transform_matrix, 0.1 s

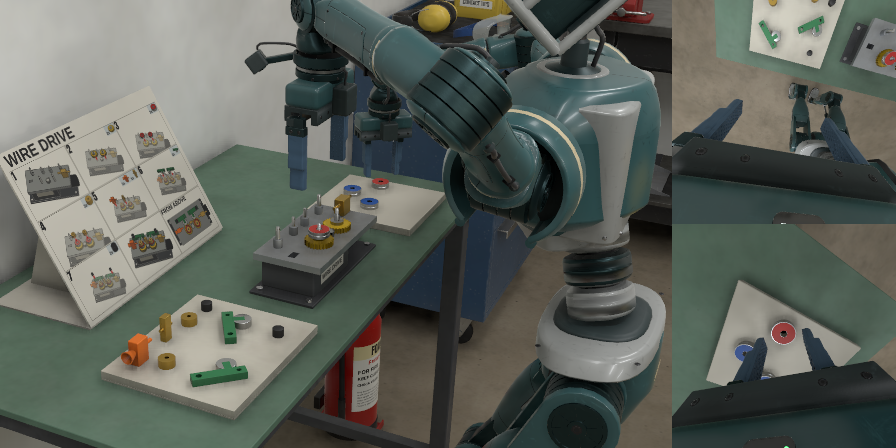R 472 -401 39, 0 0 -100, -75 -67 0, 50. L 286 303 320, 0 0 -100, 0 -100 0, 110. Base. Camera -234 1415 791, 37 -83 -41, -91 -42 3
right matrix: 0.665 -0.747 -0.001 0.472 -0.747 -0.665 -0.001 -0.401 0.000 0.001 -1.000 0.039; gripper: 0.050
left matrix: 1.000 0.001 0.001 0.286 0.001 -1.000 0.000 0.303 0.001 0.000 -1.000 0.320; gripper: 0.110
base: 0.000 0.000 0.000

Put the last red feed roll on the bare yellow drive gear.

right matrix: 0.665 -0.747 0.000 0.472 -0.747 -0.665 -0.001 -0.401 0.000 0.001 -1.000 0.036
